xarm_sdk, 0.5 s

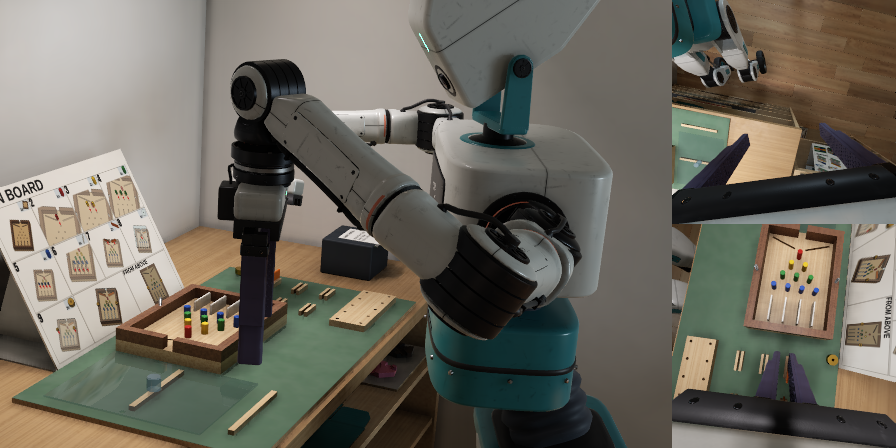R 424 -459 91, 9 25 -96, 94 -34 0, 15. L 359 361 289, 0 0 -100, 0 100 0, 128. Base. Camera 280 1494 733, 0 -96 -27, -100 -2 7
right.set_servo_cartesian([424.3, -459.1, 91.1, -179.8, -15.2, 69.8])
right.set_gripper_position(102)
left.set_servo_cartesian([359.0, 361.3, 288.8, -179.9, 0.0, -179.9])
left.set_gripper_position(850)
base.move(0.0, 0.0, 0.0)

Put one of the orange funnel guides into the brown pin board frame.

right.set_servo_cartesian([426.4, -496.3, 65.3, -180.0, -14.9, 69.8])
right.set_gripper_position(112)
left.set_servo_cartesian([358.9, 361.2, 288.8, -180.0, 0.0, -179.9])
base.move(-0.2, 0.0, 0.0)
